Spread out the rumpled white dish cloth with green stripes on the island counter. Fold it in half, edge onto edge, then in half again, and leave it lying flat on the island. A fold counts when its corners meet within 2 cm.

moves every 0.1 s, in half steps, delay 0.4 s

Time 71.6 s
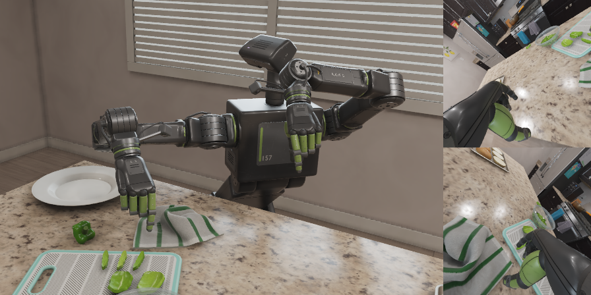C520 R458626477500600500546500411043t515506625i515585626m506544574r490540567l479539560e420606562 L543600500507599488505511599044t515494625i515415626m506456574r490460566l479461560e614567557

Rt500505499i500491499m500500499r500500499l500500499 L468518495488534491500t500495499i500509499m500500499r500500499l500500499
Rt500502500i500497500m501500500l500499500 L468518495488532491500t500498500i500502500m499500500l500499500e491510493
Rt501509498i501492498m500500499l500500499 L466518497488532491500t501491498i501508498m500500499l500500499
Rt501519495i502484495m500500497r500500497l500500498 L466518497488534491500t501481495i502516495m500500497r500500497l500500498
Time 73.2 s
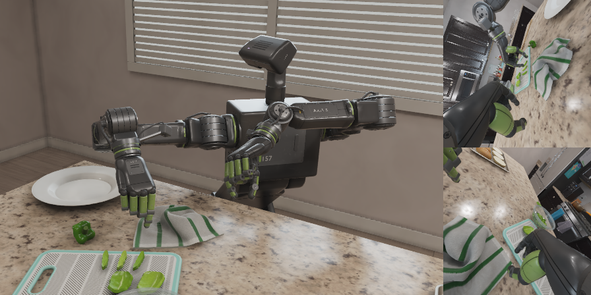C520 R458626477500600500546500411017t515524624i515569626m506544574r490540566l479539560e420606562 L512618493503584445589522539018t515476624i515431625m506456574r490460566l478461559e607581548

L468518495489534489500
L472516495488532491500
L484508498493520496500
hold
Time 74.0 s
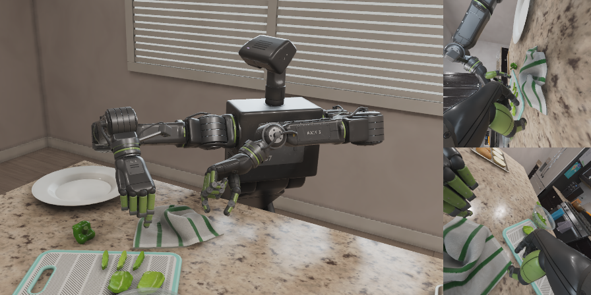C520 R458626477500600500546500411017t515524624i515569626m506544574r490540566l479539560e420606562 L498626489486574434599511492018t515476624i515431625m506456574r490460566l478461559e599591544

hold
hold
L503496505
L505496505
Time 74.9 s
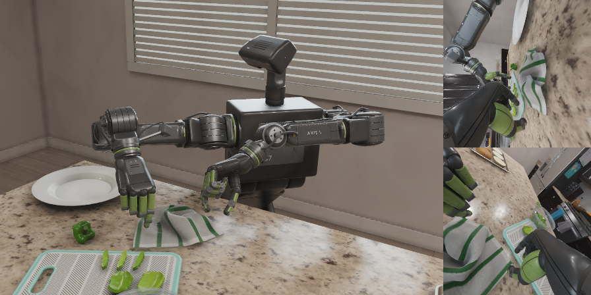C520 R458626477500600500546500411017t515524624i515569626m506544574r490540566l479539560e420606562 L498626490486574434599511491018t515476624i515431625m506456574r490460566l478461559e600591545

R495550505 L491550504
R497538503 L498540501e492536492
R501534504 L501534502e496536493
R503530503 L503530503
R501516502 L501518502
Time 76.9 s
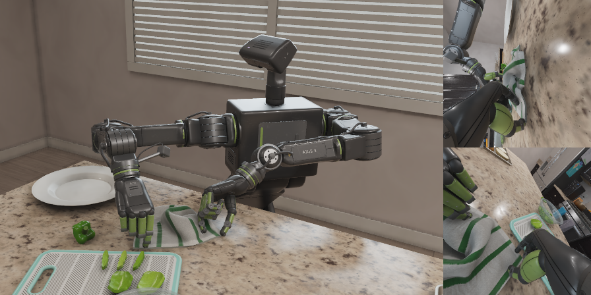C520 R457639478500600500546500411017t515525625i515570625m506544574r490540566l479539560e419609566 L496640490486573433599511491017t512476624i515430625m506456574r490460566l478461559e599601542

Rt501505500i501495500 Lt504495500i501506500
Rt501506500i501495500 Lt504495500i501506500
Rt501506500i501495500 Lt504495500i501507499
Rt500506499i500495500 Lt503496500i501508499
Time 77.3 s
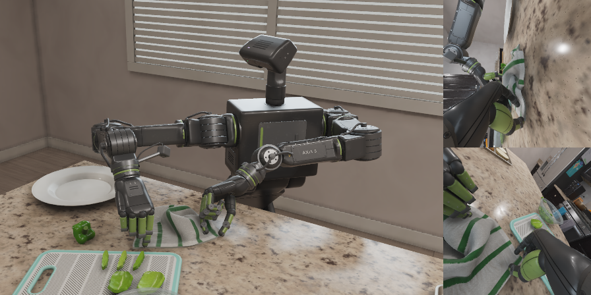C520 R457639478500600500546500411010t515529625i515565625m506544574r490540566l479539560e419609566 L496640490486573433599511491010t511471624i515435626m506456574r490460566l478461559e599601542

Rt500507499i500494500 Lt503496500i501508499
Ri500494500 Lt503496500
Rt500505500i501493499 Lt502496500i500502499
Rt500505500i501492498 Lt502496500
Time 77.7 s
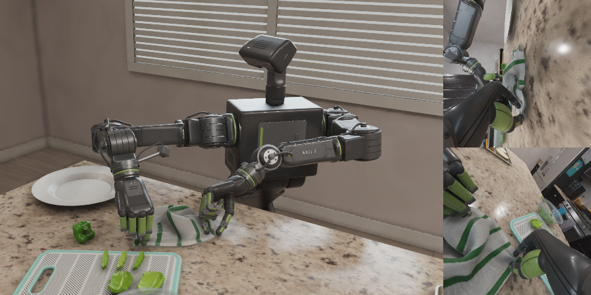C520 R457639478500600500545500411002t515534625i516559626m506544574r490540566l479539560e419609566 L496640490486573434599511491003t512466624i515439626m506456574r490460566l478461559e599601542

Rt500502499i501495499 Lt502496500
Rt501516494i503482493m500500498r500500499l500500498 Lt502496500
Rt503528487i506469485m500500497r500500497l501500497 Lt502495500
Rt505537481i508462478m500500497 Lt502494500
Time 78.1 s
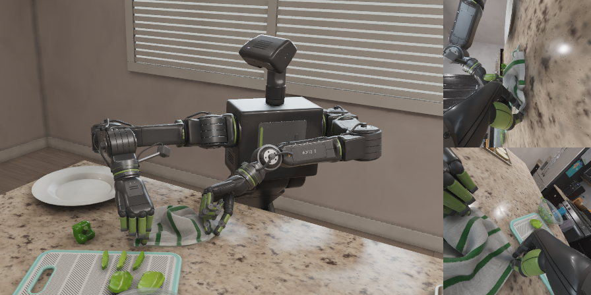C520 R457639478500600499546500411000t515537625i516556627m506544574r490540566l479539560e419609566 L496640490486573434599511491000t513462624i516441626m506456574r490460566l478461559e599601542

Rm500500497r500500497l501501497
Rm500500497r500500497 Lt502494499
Rm500500497r500500497l501500498 Lt503487494i502515495m500500498r500500499l501500499
Rm500500497r500500497l500500498 Lt505474487i505527488m500500497r500500497l501500497
Rm500500497l500500498 Lt506465481i507536481m500500497
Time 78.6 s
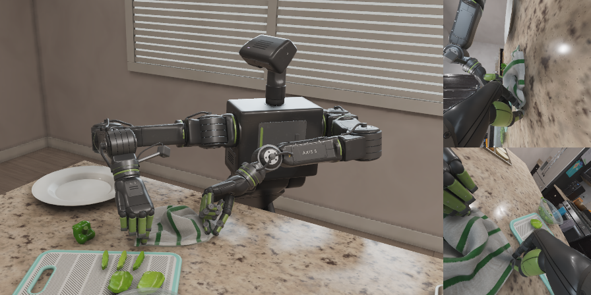C520 R457639478500600500546500411000t515538625i516554626m506544572r490540564l479539557e419609566 L496640490486573434599511491000t513459625i515440626m506456574r490460566l478461559e599601542

Rm500500497r500501497l500500498 Lt506466481m500500497r500500497l501500497
Rm500500497l500501498 Lm500500497r500500497
Lm500500497r500500497l500500498
Rm500501498r500501499l500501499 Lm500500497r500500497l500500498
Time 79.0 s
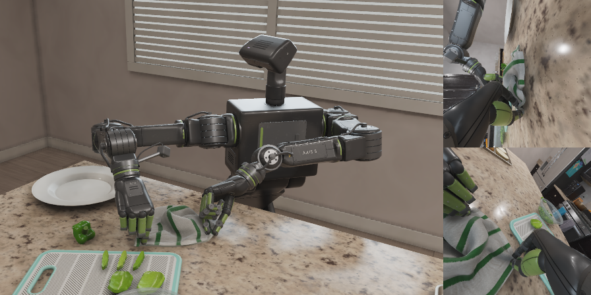C520 R457639478500600500546500411000t515538625i516554626m506544568r490540560l479540554e419609566 L496640490486573434599511491000t513457624i516441626m506456573r490460565l479461558e599601542

Rl500501499 Lm500500497r500500497l500499498
R504500501500500500500r499501499 L504500501501498498500m500500497r500499497l500499498
R512468503493494494500r499501499 L509468513495496496500m500500497
R524432504486488490500r500501499 L512432524488492497500m500500497l500499499
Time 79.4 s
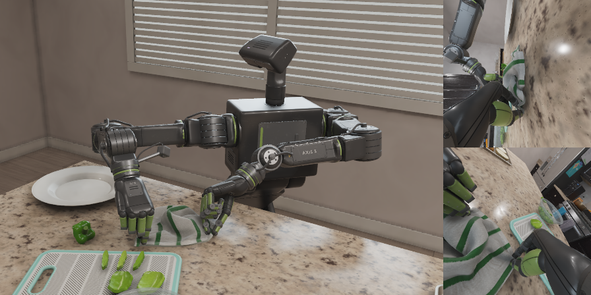C520 R457639478500600500546500411000t515538625i516554626m506544564r490541557l479541552e419609566 L496640490486573434599511491000t513457624i516441626m506456569r490460561l479461555e599601542

R531410507483484487500r500502499 L514410531484490500500r499499499l500499499
R533406509483484487500 L515408537484490500500m500499498
R536410506483486487500 L516412540485490500500r500499499l500499499
R543416503485486488500 L517418544486490498500r500498499e509438521
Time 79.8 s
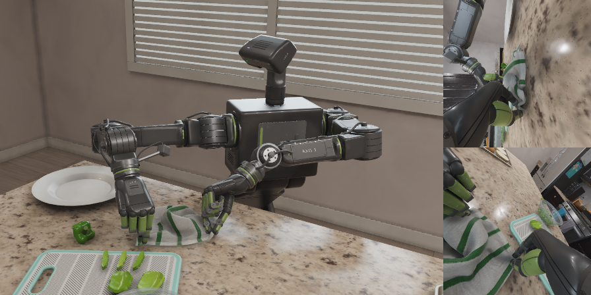C520 R458637478502600498547497412000t515538625i516554626m506545563r490542556l478542551e419610566 L497638491487573432599510492000t514457624i516441626m506456565r490460558l479460552e599599543

R548422505486486490500 L522422548486490498500e509418534
R554426507486488490500e508478486 L525424552488492499500e512414541
R557428505486488490500 L526424557488492499500e510414548
R557426505484488489500 L525424559488492499500e507408558
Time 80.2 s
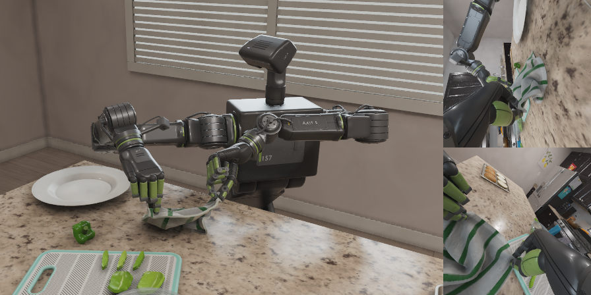C520 R465617478512598485556481419000t515539625i516554626m506545563r490543556l478542551e419608565 L500618498493564424600510499000t514457624i516442626m506455563r490459557l478459551e603588545

R557430505484488489500 L524426556488492499500e505414564
R552434506486488490500 L521434551490492499500e506436555
R532458503 L514460533494494500500
R512484501497498497500 L507484512
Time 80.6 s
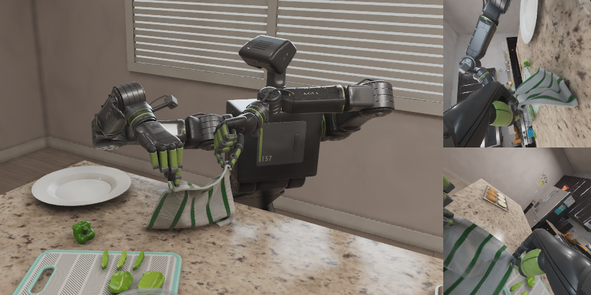C520 R477601478521595477561468428000t515539624i516554626m506545563r490543556l478542551e421603561 L505601508498556417600509504000t514457624i516442626m506455563r490457556l478458551e606570554

L502498501
hold
hold
hold
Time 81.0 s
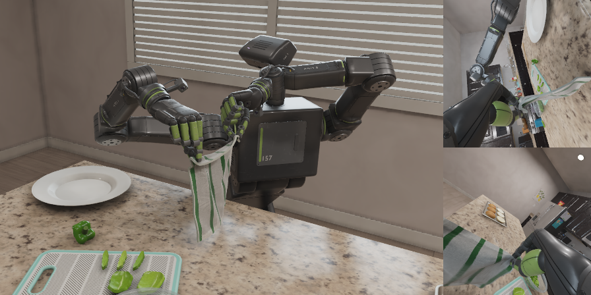C520 R487588479529591470564458436000t515539624i516554626m506545563r490543556l478542551e424598557 L510588518503550413599509509000t514457624i516442626m506455563r490457556l478458551e608556565

hold
R506504500 L506502500
R524528488 L524526488508502500500
R544554477 L544552475516502500500
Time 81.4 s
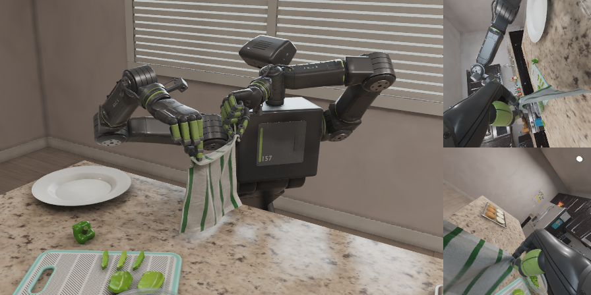C520 R487588479530591470564457436000t515539624i516554626m506545563r490543556l478542551e423598558 L509588518503550413599509509000t514457624i516442626m506455563r490457556l478458551e608556565

R554566469 L555564467520502501500
R556566470 L557564468520502503500
R554564471 L554562469518502503500e547540486
R553562473 L554562471518502501500
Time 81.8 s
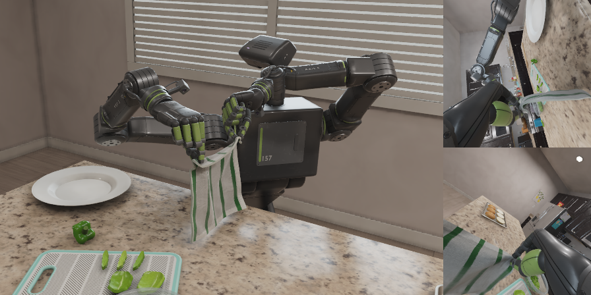C520 R489590478530590470564457436000t515539624i516554626m506545563r490543556l478542551e424599557 L511591517503552415599509509000t514457624i516442626m506455563r490457556l478458551e611558564

R555562474 L555560472518500501500
R557560472e524492467 L558558470518500501500
R558560470 L558558468518502501500
R556556470 L558558468516502502500
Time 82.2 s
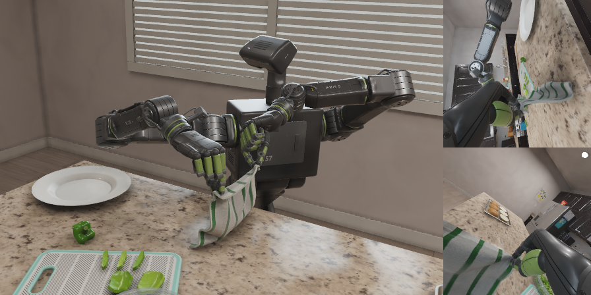C520 R501605471530591470564458436000t515539624i516554626m506545563r490543556l478542551e426600553 L523605510501564423599509508000t514457624i516442626m506455563r490457556l478458551e622567560

R555554472 L556554470514502502500
R553548473 L554548471512502501500e530528504
R546538477 L548538476e526524505
R538528481t504535482i508463479 L538526481t506467482i506534482
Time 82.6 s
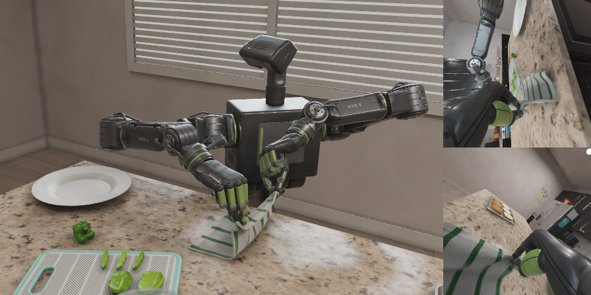C520 R513619464530591470564458436000t515539624i516554626m506545563r490543556l478542551e431599546 L535619503499574433599509509000t514457624i516442626m506455563r490457556l478458551e632576558

R524514490t503525489i505474487m500500502r500499502l500499501 L523514492t504477488i504525488m500500502r500501502l500501501
Rt501504497i501497497m500499507r500498506l501499503 Lt502500497i500506496m500502506r500501504l501501503
Rt500489500i499512499m500499507r500499506l501498507 Lt502516500i499492500m500503508r500502508l501502507
Rt500486500i499514499m500500505r500499504l500499504 Lt501518500i498488500m500501508l500501504
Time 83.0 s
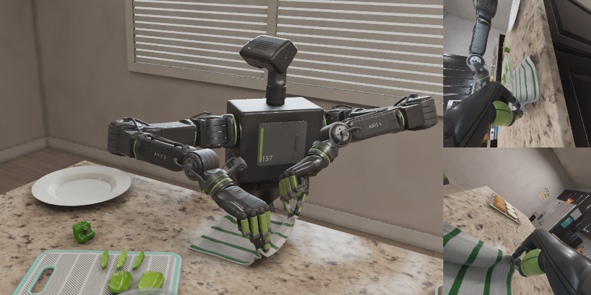C520 R524631457530591471564458436000t515539624i516554626m506545563r490543556l478542551e438599537 L547631496498579439599509508000t514457624i516442626m506455563r490457556l478458551e640584559

Rt499485501i498515500m500501504r500500502 Lt501516501i499487501r500501505
Rt499494500i499506500m500500502r500500502l500500502 Lt500506500i499495500m500500502l500500502
Rt500499500m500500502r500500502 Lm500500502r500500502
Ri500498500r500500502 Lt500499500i500501500
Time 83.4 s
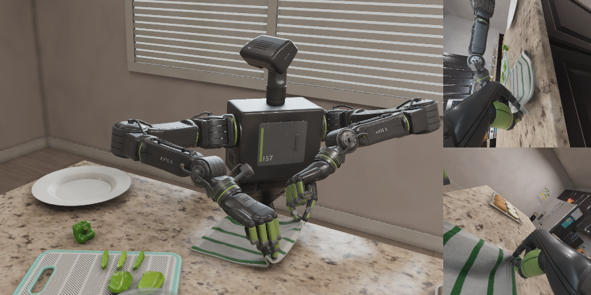C520 R527633456530591470564458436000t515537623i516557625m506544569r490542561l479540555e440599535 L550633495498579439599509508000t514462623i516442624m507457568r490459561l479460554e642586559

Rm500500502l501500501 Li500501500l501500501
Rr500499501l501500501
Rr500499501
Rr500499501 Ll500501501
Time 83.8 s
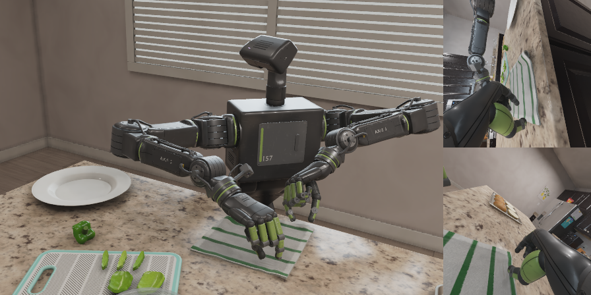C520 R527633456530591470564458436017t515525624i515569625m507544573r490541564l478539558e440599535 L549633495498579439599509508017t515476624i515431625m507457574r490460566l478460558e642586559

R501492502 L498496506500502500500t500507500i500493500
R496468505501500502500 L486488527492512500500t500509500i500492500
R485446510503500505500 L474478551481522501500i500493500
R460456524509498511500 L467478561477528502500t500503500
R436480536516496517500 L463486560477528500500
R425494539519496520500e473494530 L453498558477528500500
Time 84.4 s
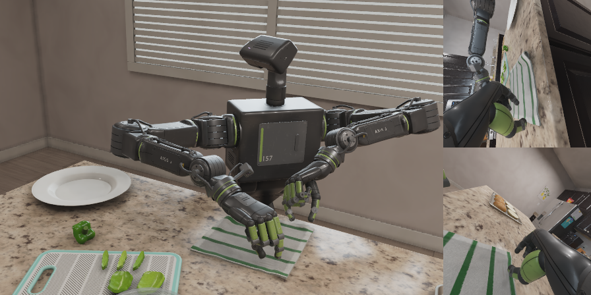C520 R527632456530591471564458436016t515525624i515568625m507544574r490540566l479539559e440599535 L549632496497579439599509507022t515479624i515427625m507457574r490460566l479461560e641586559

R423498539519496520500e476494529 L443508555477528502500
R425498538519496520500e479498525 L440518554477528500500
R425498539519496520500e481500524 L440520552477528500500
R425496539519496522500 L440520552477530502500
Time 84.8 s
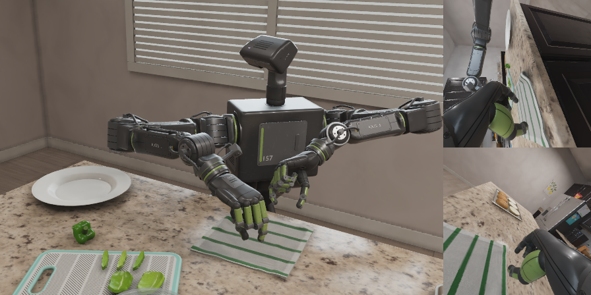C520 R516625462522595479569470434016t515525624i515568625m507544574r490540566l479539559e437597539 L540628508483567428598509485029t515484624i515423625m507457574r490460566l479461560e644586561

R430498537518496519500 L441522550479528500500
R458496524511498511500 L449526536484520500500
R487498509505500505500 L461530520489512501500
L481520509496506501500
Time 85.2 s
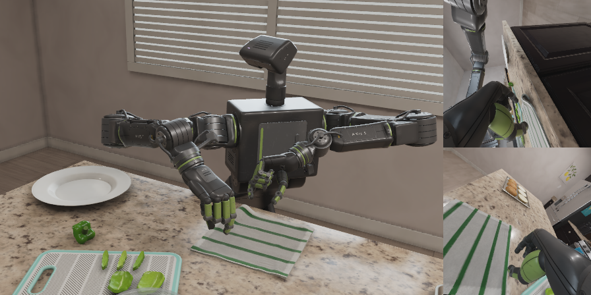C520 R498625470508599493574490433016t515525624i515568625m507544574r490540566l479539559e432597545 L526632520466554423593504463029t515484624i515423625m507457574r490460566l479461560e640594555

L495506503
hold
hold
L490502497
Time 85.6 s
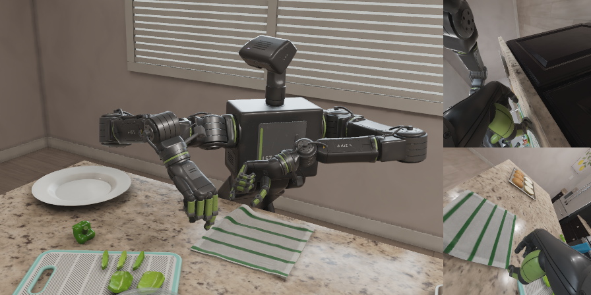C520 R490625474500600500575500434016t515525624i515568625m507544574r490540566l479539559e430597548 L515638526456546423587500450029t515484624i515423625m507457574r490460566l479461560e633604550

L482506491
L481504486
L483500485
L483498487
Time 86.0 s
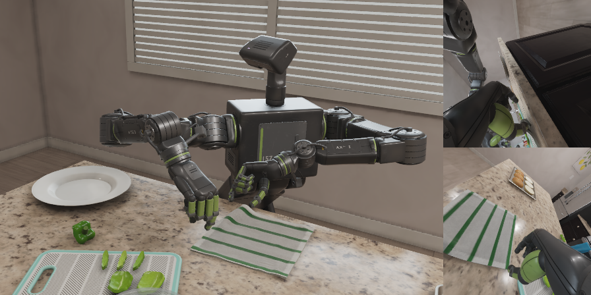C520 R490625474500600500575500434016t515525624i515568625m507544574r490540566l479539559e430597548 L515638526455546423587500450029t515484624i515423625m507457574r490460566l479461560e632605549

L482496489
L480492497
L479488502
L474488512
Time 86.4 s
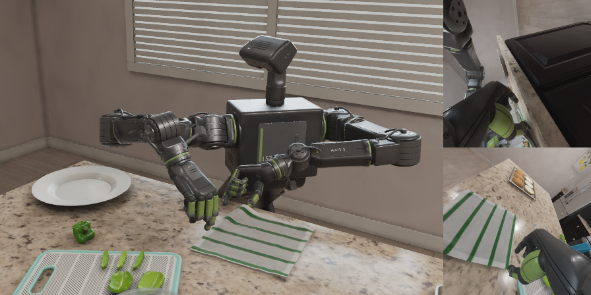C520 R490626474500600500575500434016t515525624i515568625m507544574r490540566l479539559e430597548 L510639523456546423587500450029t515484624i515423625m507457574r490460566l479461560e628606547

L472488519
L472490527
L475488530502500501500t500494500i500505500
L494474515511498497500
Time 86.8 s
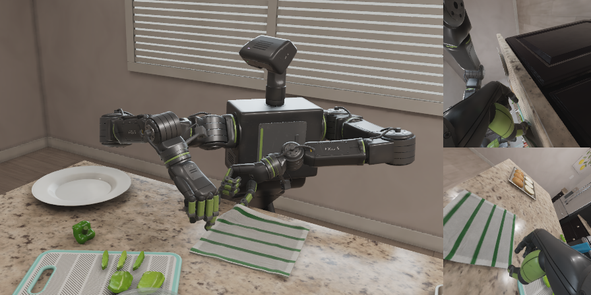C520 R490626474500600500575500434016t515525624i515568625m507544574r490540566l479539559e430597548 L505638522455546423587500450029t515484624i515423625m507457574r490460566l479461560e623604546

L514460495522498494500i500505500
L525460484524498494500t500500501i500501500
L526466480524498494500t501492499i501508499m500500499r500500498l500499499e501390534
L527470476524496494500t500500499i500501500m499500500r500500499l500499500e497406534
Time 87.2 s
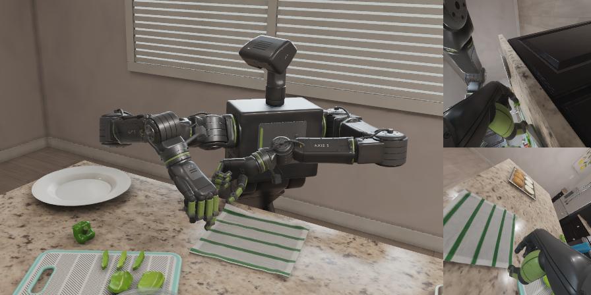C520 R490626474500600500575500434016t515525624i515568625m507544574r490540566l479539559e430597548 L499636527456547424587501450025t515481624i515425625m507457574r490460566l479461560e617605544

L526474472522494494500t501491498i501509498m500500499r500500499l500500499e506464516
L526482472524496494500t499502501i499499501m500499500r500500501l500500501e514526494
L525486478522500496500e514542487
L515494490m500500501
